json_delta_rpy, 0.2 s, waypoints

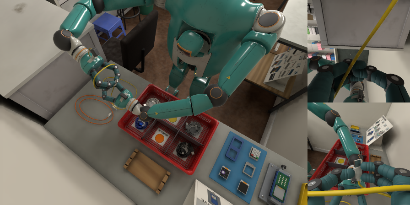R 510 -142 1109, 0 89 -46, 96 12 23, 10, tips 0 -15 128, 12 11 131, -12 11 131. L 509 -242 1009, 0 -99 14, 100 0 0, 0, tips 0 -1 125, 12 4 128, -12 4 128. Base. Camera 707 174 1620, -37 -26 -89, -56 83 -1

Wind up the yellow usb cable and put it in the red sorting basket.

{"right": {"position": {"x": -0.3, "y": -0.1, "z": 0.8}, "rotation": {"roll": 0.0, "pitch": -0.1, "yaw": 0.1}, "grip": 0.00, "thumb": {"thumb_x": 0.0, "thumb_y": 2.7, "thumb_z": -1.2}, "index": {"index_x": 0.0, "index_y": -3.0, "index_z": -1.7}, "middle": {"middle_x": 0.0, "middle_y": -2.9, "middle_z": -1.4}}, "left": {"position": {"x": 0.0, "y": 0.1, "z": 0.5}, "thumb": {"thumb_x": 0.0, "thumb_y": -12.2, "thumb_z": -9.8}, "index": {"index_x": 0.0, "index_y": 10.8, "index_z": -8.0}, "middle": {"middle_x": 0.0, "middle_y": 11.0, "middle_z": -8.3}}, "base": {"forward": -0.1, "left": -0.1, "turn_left": 0.0}}
